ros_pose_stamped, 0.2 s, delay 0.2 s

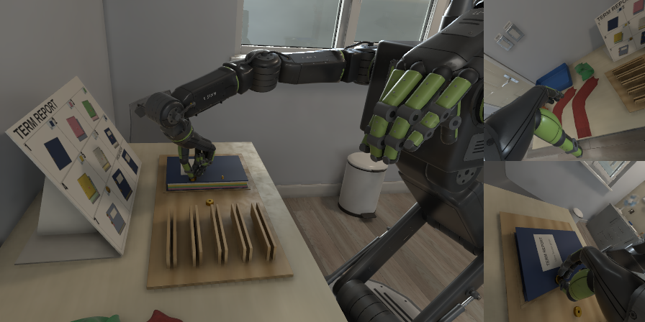R 547 -223 54, 1 0 -100, -86 -52 0, 4, tips 11 38 122, 22 56 123, 6 59 124, -10 41 60, -21 40 53. L 442 299 341, 0 0 -100, -100 0 0, 96, tips 15 12 123, 21 -106 124, 4 -106 125, -13 -107 122, -28 -104 102. Base. Camera 760 540 466, -38 -82 -43, -92 39 6
right_pose: {position: {x: 0.5468, y: -0.2233, z: 0.0539}, orientation: {x: -0.870, y: 0.492, z: -0.004, w: 0.000}}
right_gripper: {position: 0.0037}
right_thumb: {thumb_x: 0.0110, thumb_y: 0.0385, thumb_z: 0.1217}
right_index: {index_x: 0.0224, index_y: 0.0557, index_z: 0.1232}
right_middle: {middle_x: 0.0059, middle_y: 0.0586, middle_z: 0.1235}
right_ring: {ring_x: -0.0099, ring_y: 0.0414, ring_z: 0.0598}
right_little: {little_x: -0.0214, little_y: 0.0395, little_z: 0.0535}
left_pose: {position: {x: 0.4424, y: 0.2989, z: 0.3414}, orientation: {x: 0.707, y: -0.707, z: 0.000, w: 0.001}}
left_gripper: {position: 0.0960}
left_thumb: {thumb_x: 0.0150, thumb_y: 0.0120, thumb_z: 0.1231}
left_index: {index_x: 0.0211, index_y: -0.1056, index_z: 0.1242}
left_middle: {middle_x: 0.0040, middle_y: -0.1062, middle_z: 0.1253}
left_ring: {ring_x: -0.0126, ring_y: -0.1069, ring_z: 0.1215}
left_little: {little_x: -0.0282, little_y: -0.1044, little_z: 0.1022}
base: {forward: 0.0000, left: 0.0000, turn_left: 0.000}

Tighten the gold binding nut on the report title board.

right_pose: {position: {x: 0.5478, y: -0.2240, z: 0.0497}, orientation: {x: -0.871, y: 0.492, z: -0.004, w: 0.002}}
right_gripper: {position: 0.0336}
right_thumb: {thumb_x: 0.0172, thumb_y: 0.0201, thumb_z: 0.1247}
right_index: {index_x: 0.0235, index_y: 0.0688, index_z: 0.1255}
right_middle: {middle_x: 0.0060, middle_y: 0.0683, middle_z: 0.1256}
right_ring: {ring_x: -0.0100, ring_y: 0.0414, ring_z: 0.0635}
right_little: {little_x: -0.0213, little_y: 0.0395, little_z: 0.0574}
left_pose: {position: {x: 0.4432, y: 0.2984, z: 0.3412}, orientation: {x: 0.707, y: -0.707, z: -0.001, w: 0.001}}
